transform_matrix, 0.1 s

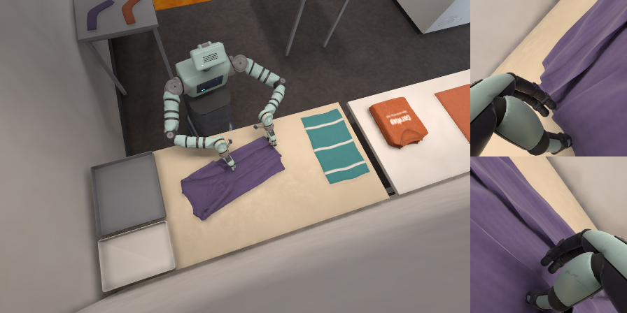R 662 -105 30, 9 1 -100, 99 10 9, 34, tips 12 16 105, 18 63 105, 3 63 106. L 636 209 33, 12 1 -99, -99 -10 -12, 35, tips 12 -16 105, 18 -63 106, 3 -63 106. Base. Camera 1051 -319 1430, -29 18 -94, 46 89 3
right matrix: -0.101 0.990 0.094 0.662 0.995 0.101 0.007 -0.105 -0.002 0.094 -0.996 0.030; gripper: 0.034; thumb: 0.012 0.016 0.105; index: 0.018 0.063 0.105; middle: 0.003 0.063 0.106
left matrix: 0.102 -0.988 0.119 0.636 -0.995 -0.102 0.010 0.209 0.002 -0.120 -0.993 0.033; gripper: 0.035; thumb: 0.012 -0.016 0.105; index: 0.018 -0.063 0.106; middle: 0.003 -0.063 0.106
base: 0.000 0.000 0.000

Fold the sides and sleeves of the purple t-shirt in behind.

right matrix: -0.102 0.992 0.079 0.669 0.995 0.101 0.008 -0.105 0.000 0.079 -0.997 0.031; gripper: 0.048; thumb: 0.012 0.009 0.105; index: 0.018 0.070 0.105; middle: 0.003 0.070 0.106
left matrix: 0.102 -0.991 0.092 0.642 -0.995 -0.102 0.009 0.209 0.000 -0.092 -0.996 0.034; gripper: 0.048; thumb: 0.012 -0.009 0.105; index: 0.018 -0.069 0.105; middle: 0.003 -0.069 0.106
